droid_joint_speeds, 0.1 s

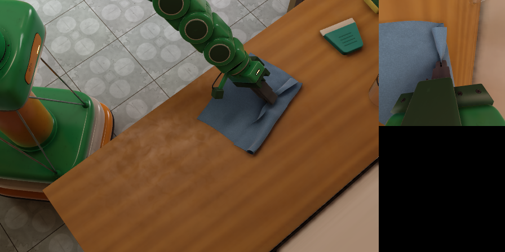R joints 22 15 -30 23 21 0 -43, 840 -40 26, 67 -27 -69, 59 -37 72, 2. Camera 726 -562 1073, -8 37 -92, 99 11 -4

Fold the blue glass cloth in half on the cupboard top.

[-0.35, -0.06, -0.23, 0.15, 0.33, -0.11, 0.31, 0.97]
